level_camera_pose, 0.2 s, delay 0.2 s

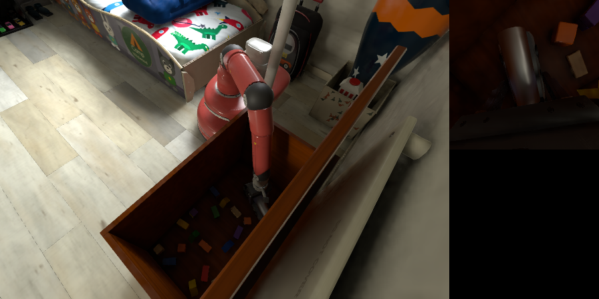R 214 1047 367, 9 98 -19, -92 0 -40, 74. Camera 1150, 3 84 54, 100 -4 0
R554762342509598481408500460074

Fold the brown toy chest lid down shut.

R553752342509598482408501461074
